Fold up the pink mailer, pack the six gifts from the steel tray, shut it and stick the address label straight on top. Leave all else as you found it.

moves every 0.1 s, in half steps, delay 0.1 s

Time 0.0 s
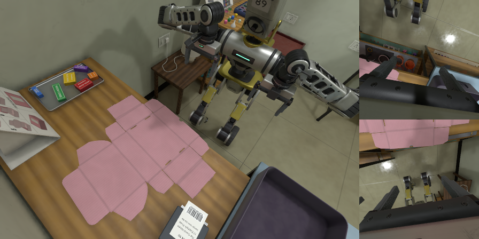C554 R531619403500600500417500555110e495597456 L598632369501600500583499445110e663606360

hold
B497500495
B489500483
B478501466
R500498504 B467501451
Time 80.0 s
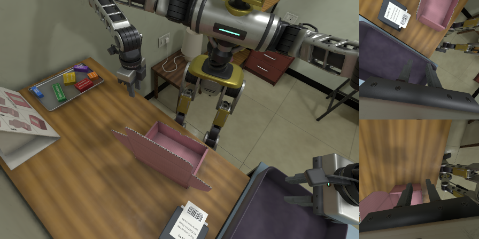C554 R471630370499600500532500595035e431564432 L582603281483597517529488595035e620554335

R500500500 B500500562
B500500551
L498500500 B500500537
B500500520
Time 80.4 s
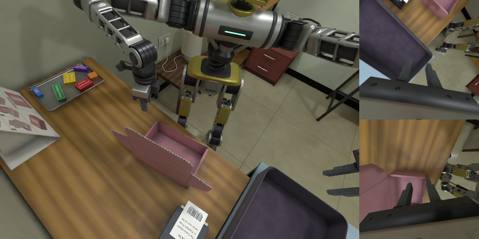C554 R484630356499600500515500599035e434564409 L608603287480597514512488599035e637554348

R498500500 L496500500
R498500502 L496500498
hold
hold
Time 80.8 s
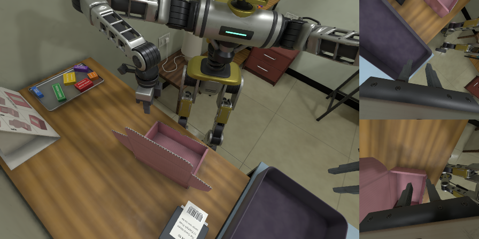C554 R485630355499600500513500599035e435564404 L610603288480597514510488599035e639554350

hold
hold
R500510500e500510500 L500510500e500510500
R500526500e500526500 L500526500e500526500
R500542500e500540500 L500542500e502540500
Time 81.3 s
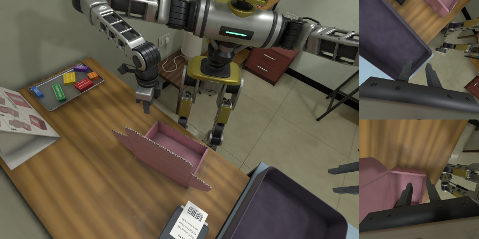C554 R485631355499600500513500599035e435564405 L610604288480597514510488599035e639555350

R500552500e500544498 L500550500e502546500
R500552500e500546498 L500552500e502546500
R500544500e500544500 L500546500e500544500
R500540500e500544500 L500540500e500542500
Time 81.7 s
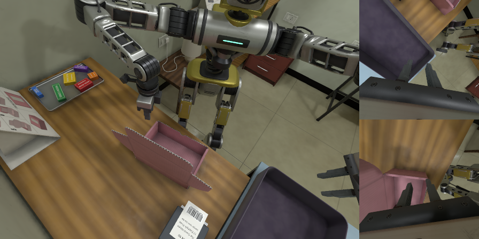C554 R485641355499600500513500599035e435573404 L610614288480597514510488599035e640564350

R500532500e500540502 L500532500e498538500
R500518500e500526502 L500518500e496526500
hold
hold
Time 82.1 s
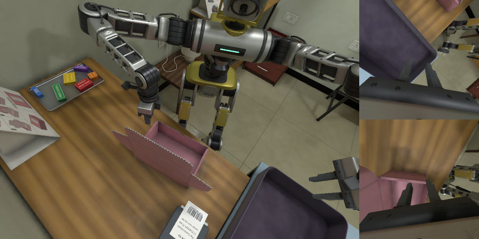C554 R485648355499600500513500599035e435581405 L610621288480597514510488599035e639572350

hold
hold
R450506515496522498540
R401508532492542494540
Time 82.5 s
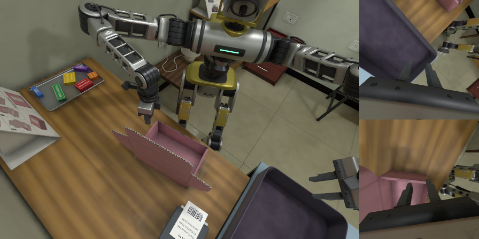C554 R485648355499600500513500599035e435581405 L610621288480597514510488599035e639572350

R379508541492552492540
R381508541492552494540
R381506539492552494540 L502502498
R379506541492552494540
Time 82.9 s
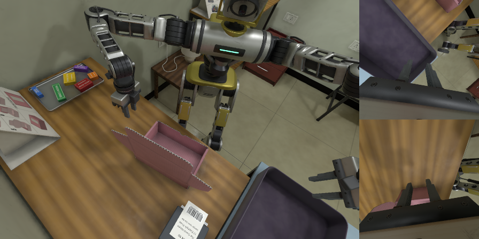C554 R462649362503600494546504589035e429596430 L610621288480597514510488599035e639572350

R379508541492552494525e522562586
R379508539492552494500e526558567
R377506537492552496500e523544551
R375508539492552496500e519528540
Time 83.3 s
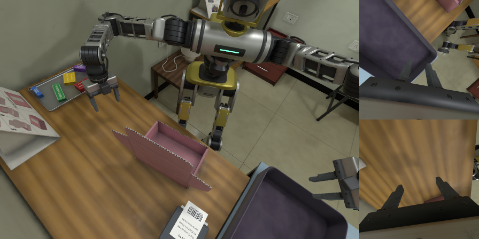C554 R437651370505599486576506565084e433610449 L610621288480597514510488599035e639572350

R375508539490552496500e517524530
R375508539490554498500e512518520
R375510539490554500500e508512512
R373512539490554502500e502506502
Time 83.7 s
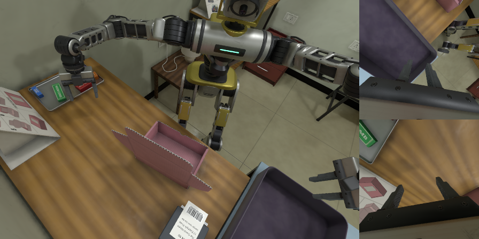C554 R411652378501597478595506531084e437615456 L610621288480597514510488599035e639572350

R373514539490554504500e498500496
R373514539490554506500e496498490
R373514539490554506500e492494482
R371514541490554506500e485488470
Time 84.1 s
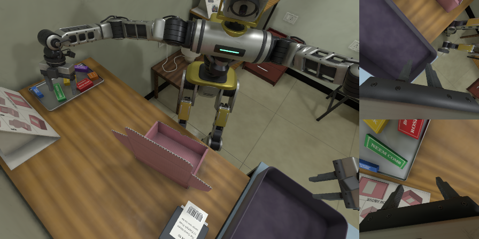C554 R384656387490596473599508492084e437616455 L610621288480597514510488599035e639572350

R371514541490554508500e481480462
R377514535490552508500e479470452
R407510526492540506500
R436504517494528504500
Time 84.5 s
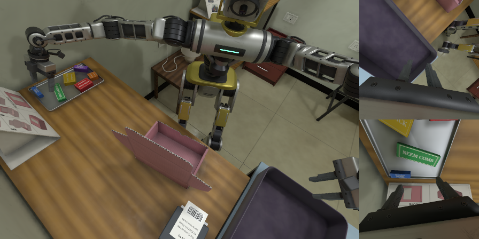C554 R358660395476593472588509454084e433612447 L610621288480597514510488599035e639572350

R452502511496520504500
R456508509496518504500
R462504511498516504500
R476496509498510504500
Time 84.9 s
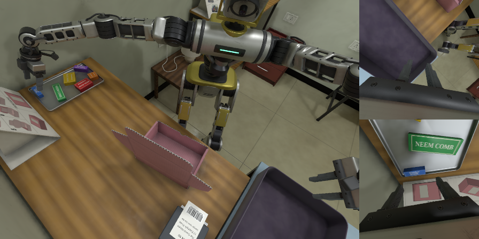C554 R347661398470592474579508439084e430606439 L610621288480597514510488599035e639572350

R490494502
hold
hold
R500512500e498482488
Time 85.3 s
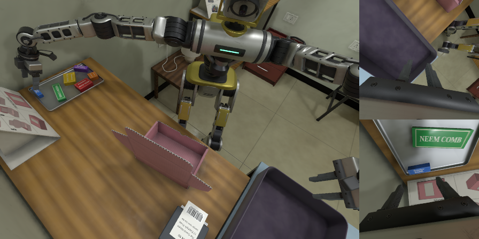C554 R344661399467591474576509436084e430603436 L610621288480597514510488599035e639572350

R500526500e496474482
R500532502e497482476
R500532500e497492474
R500534500e499502470
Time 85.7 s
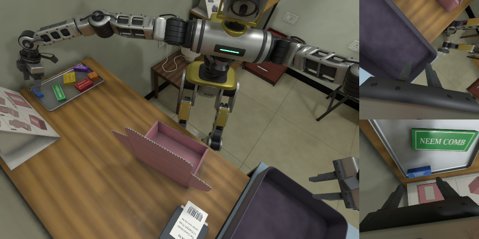C554 R344665399467591475576509436084e429600433 L610621288480597514510488599035e639572350

R500540500
R500540500
R500534500
R500520500
